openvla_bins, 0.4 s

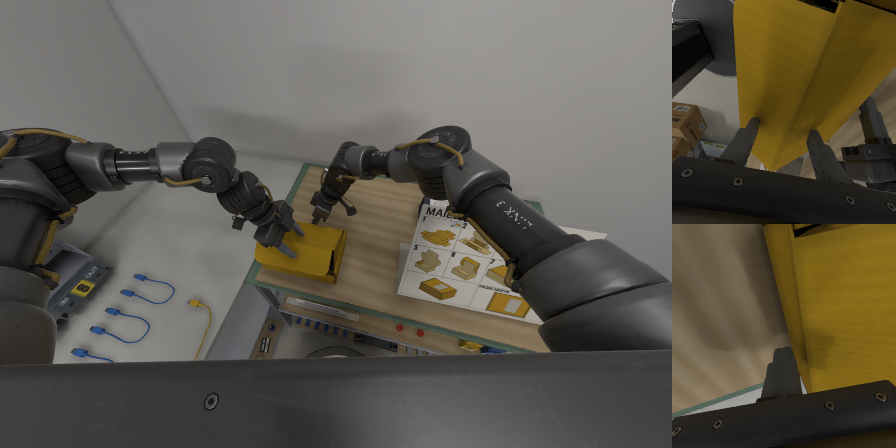R -72 -9 784, -40 59 70, -22 68 -70, 0. L -111 53 619, 42 57 71, 22 -82 53, 59. Base. Head -1 54. Camera 713, 0 -58 -81

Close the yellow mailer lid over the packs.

128 128 128 128 128 128 0 129 131 135 169 136 123 119 128 128 128 128 128
